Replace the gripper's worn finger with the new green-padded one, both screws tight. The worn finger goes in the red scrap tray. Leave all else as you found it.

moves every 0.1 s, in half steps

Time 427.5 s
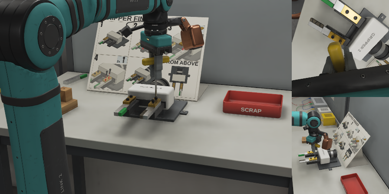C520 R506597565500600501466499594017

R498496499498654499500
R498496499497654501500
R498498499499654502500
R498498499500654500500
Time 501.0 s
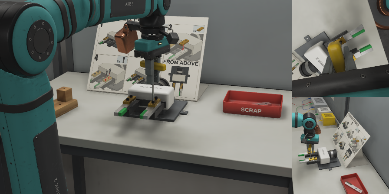C520 R504598559500600500440500420017

hold
R499500497500544500500
R499500497500588500500
R499500497500624500500
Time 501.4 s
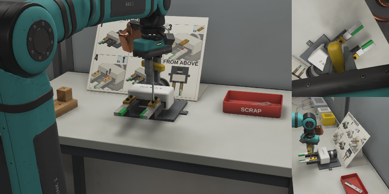C520 R504598559500600500428500431017

R499500497500640500500
R499500497500644500500
R499500497501646498500
R499500497501646498500
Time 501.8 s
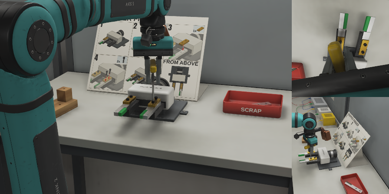C520 R504598559499600500400499508017

R499500497501646498500
R499500497500646500500
R499500497500646500500
R499500497498646499500
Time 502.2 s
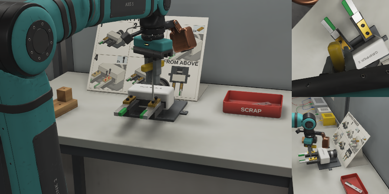C520 R504598559499600501435499576017

R499500497498646499500
R496500499498646499500
R496500499498646499500
R496500499498646499500
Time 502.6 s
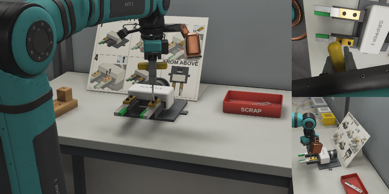C520 R504598559500600500508500600017

R498500499500646500500
R498500499500646500500
R498500499499646502500
R498500499499646502500
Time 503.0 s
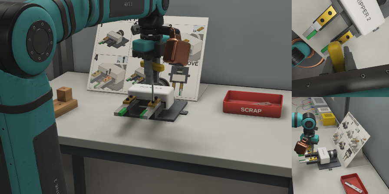C520 R503598559501600500576499565017

R498500499499646502500
R498500499499646502500
R498498499499640502500
R498492499499602502500
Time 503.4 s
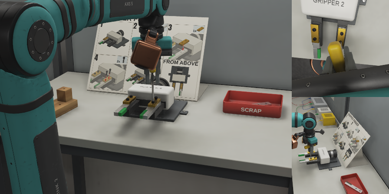C520 R503598559501600500600499494017

R499486497500560500500
R499486497501524503500
hold
hold
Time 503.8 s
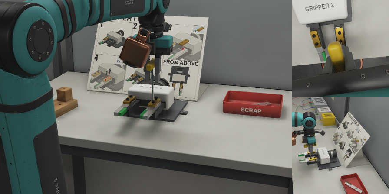C520 R503597559499600500597501477017

R500496500
R500496500501500498500
hold
hold
R499498497500456500500
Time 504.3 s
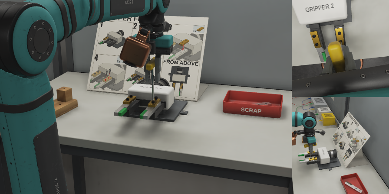C520 R503597559500600500597500477017

R499498497500414500500
R499498497500376500500
R499498497500362500500
R499498497500358500500
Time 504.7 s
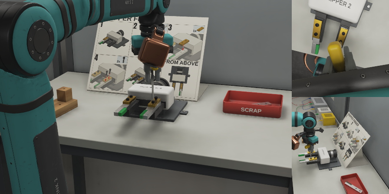C520 R503597559500600500596500529017

R499498496501356498500
R499498496501354498500
R499496496501354498500
R499498497500354500500
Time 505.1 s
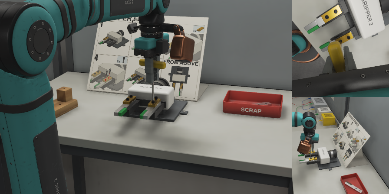C520 R503597559500600500548500588017

R499498497500354500500
R501498498500354500500
R501498498502354501500
R501496498502354501500
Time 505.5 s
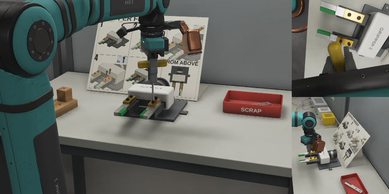C520 R504597559500600499472501596017

R501498498502354501500
R501498498500354500500
R501498498500354500500
R501498498500354500500
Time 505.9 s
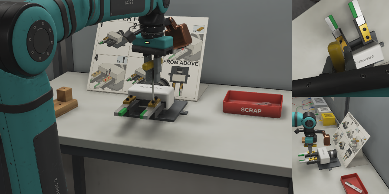C520 R504597559500600500412501548017

R500496500500354500500
R498496499500354500500
R498498499499354502500
R498498499499354502500
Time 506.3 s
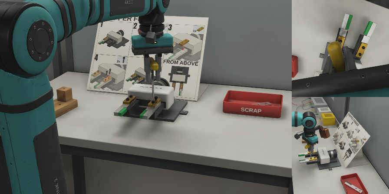C520 R504597559501600500404501472017

R500500500499360502500
R500504500500398500500
R501510498500440500500
R499510497
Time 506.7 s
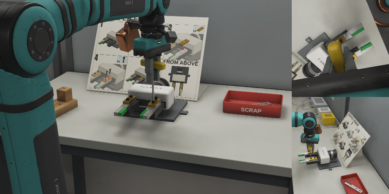C520 R504598559501600500437500422017

hold
hold
hold
hold
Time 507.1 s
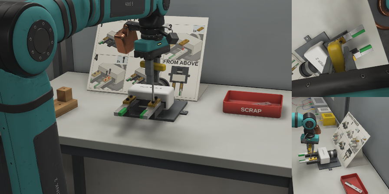C520 R504598559500600500440500420017

R499500497500544500500
R499500497500588500500
R499500497500624500500
R499500497500638500500
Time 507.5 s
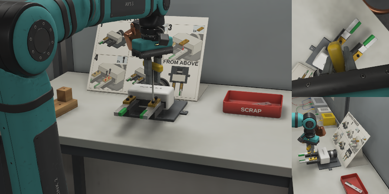C520 R504598559500600499412500452017

R499500497500644500500
R499500496500646500500
R499500496501648498500
R499500497501648498500
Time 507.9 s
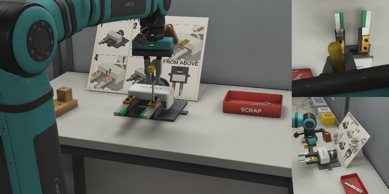C520 R504598559500600500404500527017

R499500497501648498500
R499500497500646500500
R499500497498646499500
R499500497498646499500
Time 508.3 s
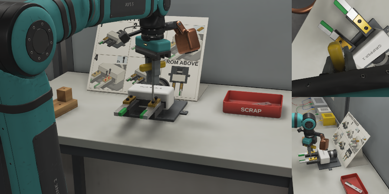C520 R504598559500600501452499588017

R496500499498646499500
R496500499498646499500
R498500499498646499500
R498500499500646500500
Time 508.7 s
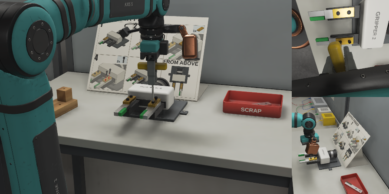C520 R503599559500600500528500596017

R498500499499646502500
R498500499500646500500
R498500499499646502500
R498500499499646502500
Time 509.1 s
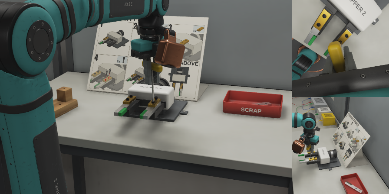C520 R503599559501600500582499557017

R498500499499646502500
R498498499499638502500
R498492499499602502500
R499486497499560502500
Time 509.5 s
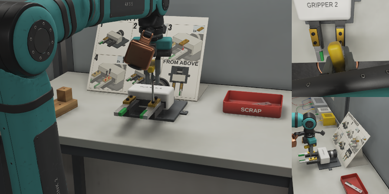C520 R503598559501600500599499483017

hold
R499488497
hold
hold
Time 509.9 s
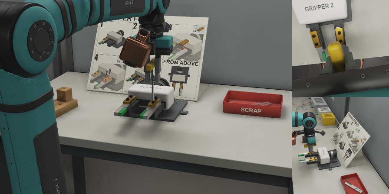C520 R503597559500600500597500476017

hold
hold
R499496497502456501500
R499496497502412501500
R499496497502376501500
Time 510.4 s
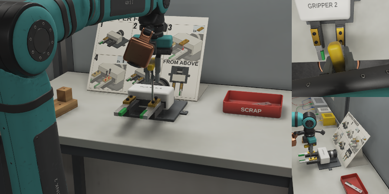C520 R503597559499600500600501493017

R499498497501362498500
R499498497501358498500
R499498497501354498500
R499498497501354498500
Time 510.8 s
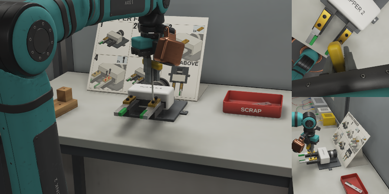C520 R503597559500600500578500563017

R499498497501354498500
R501498498500354500500
R501498496500354500500
R501498496500354500500
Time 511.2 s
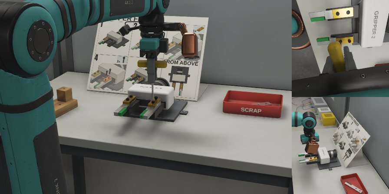C520 R503597559500600499511501599017

R501496498502354501500
R499496497502354501500
R501496498502354501500
R501498498500354500500
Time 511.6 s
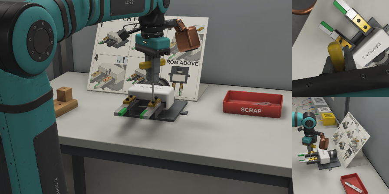C520 R504597559500600500437500578017

R501498498500354500500
R500498500500354500500
R500498500500354500500
R500498500502354501500
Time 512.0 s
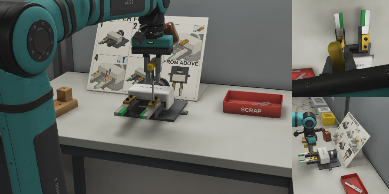C520 R504597559500600500401501511017

R499498497500354500500
R499498497499354502500
R499498497499362502500
R500504500499398502500
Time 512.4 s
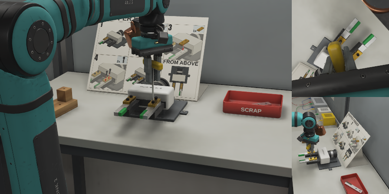C520 R504597559500600500421500438017

R500510500500440500500
R498510499
R499506497
R499502497
